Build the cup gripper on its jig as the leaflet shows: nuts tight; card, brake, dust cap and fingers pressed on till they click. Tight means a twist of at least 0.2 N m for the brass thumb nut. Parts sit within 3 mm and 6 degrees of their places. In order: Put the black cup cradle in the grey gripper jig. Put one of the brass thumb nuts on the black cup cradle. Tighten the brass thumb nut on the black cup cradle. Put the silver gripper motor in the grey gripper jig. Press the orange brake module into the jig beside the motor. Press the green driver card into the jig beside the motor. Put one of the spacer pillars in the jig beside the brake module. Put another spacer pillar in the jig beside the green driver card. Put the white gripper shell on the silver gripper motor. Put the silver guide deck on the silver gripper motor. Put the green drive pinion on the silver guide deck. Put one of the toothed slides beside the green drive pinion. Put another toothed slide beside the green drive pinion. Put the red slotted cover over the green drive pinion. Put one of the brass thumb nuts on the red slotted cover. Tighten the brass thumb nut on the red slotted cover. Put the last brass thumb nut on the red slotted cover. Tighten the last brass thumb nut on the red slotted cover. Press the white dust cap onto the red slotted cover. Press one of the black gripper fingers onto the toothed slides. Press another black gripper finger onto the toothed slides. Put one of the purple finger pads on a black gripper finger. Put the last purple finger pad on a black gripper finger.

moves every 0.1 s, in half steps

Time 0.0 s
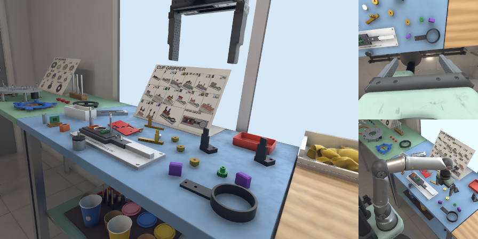C514 R509495340500600500580500441110e430423298

R500500500500500500460
R502512500500508500460
R504530500500522500460
R508554499500538500476
R510578499500554500500
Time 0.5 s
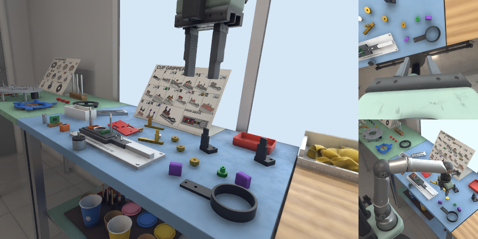C514 R510504340500600500565500424046e432423299

R512590501500564500500
R512594501500566500500
R512592499500566500500
R514592499500568500500
R514594499500568498500
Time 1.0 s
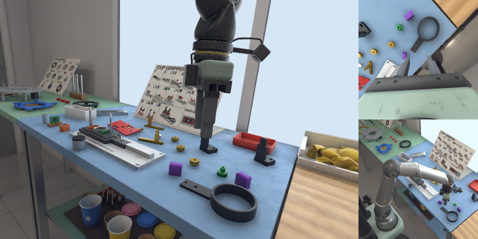C514 R513527340499600500513500401046e443426304

R512594499500566498500
R512588499500564500500
R512582499500560500500
R508570499500550498500
R506552499500538498500
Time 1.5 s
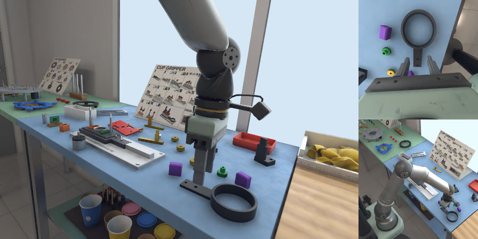C514 R517553340500600500453500412046e455433313

R506530500500524500500
R502514502500510500500
R500504500
hold
hold
R500500500
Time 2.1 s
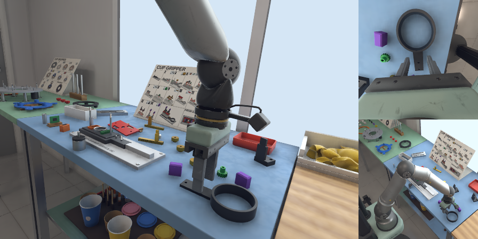C514 R517556340500600500446500416046e457435315

hold
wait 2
R500514500502502500500
R500528500
R500524500
R498510502
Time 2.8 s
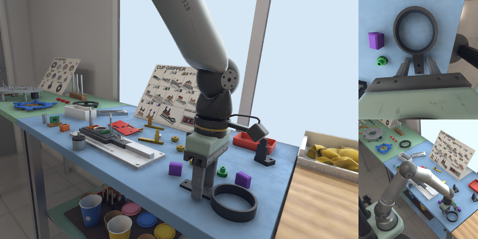C514 R517560340500600500445500416046e459436316

hold
R500502500
R500500500500500500460
R500500500500500500460
R500500500500500500472
hold
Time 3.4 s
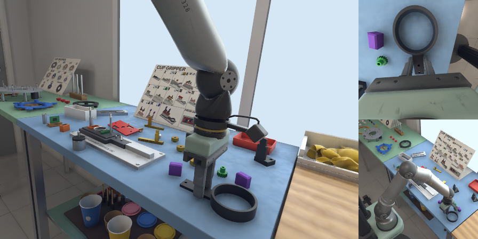C514 R517560340500600500445500416027e459436316

hold
hold
R500480500
R500460500
R494446505
R485444513
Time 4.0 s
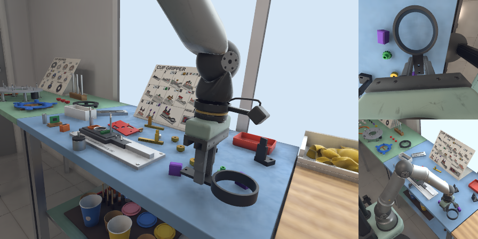C514 R517553341500600501445500416027e455433314

R461460533
R437482555500502500500
R424492566
R422494566500502500500
R422496566
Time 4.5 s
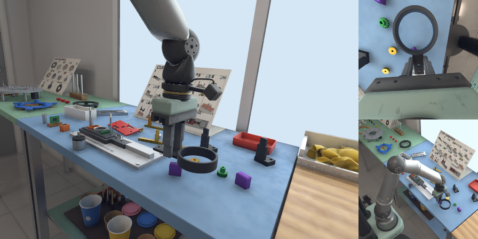C514 R498546357500600500444500417027e444429315

R422494566500502502500
R420494566
R422496568
R422496568
R424496564500502500500
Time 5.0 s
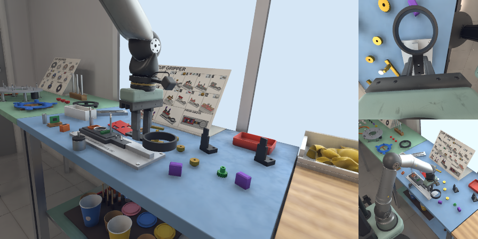C514 R476545375500600500443500418027e436428319

R431500558
R440504551
R459514537
R474520522e507508517
R489516511502502500500
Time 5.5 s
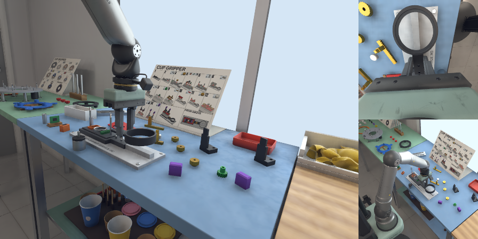C514 R464548386500600500442500418027e433430325

R498508502
R500502500500500500500
R500500500
hold
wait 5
R502502502
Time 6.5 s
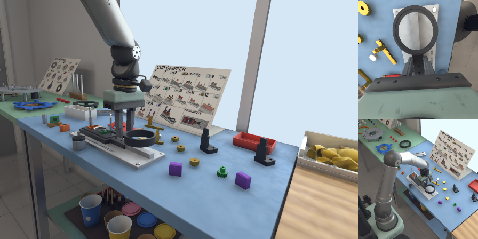C514 R463549386500600500442500418027e434430325

R502504502
R502508500
R500508500
R500508500
R500508500
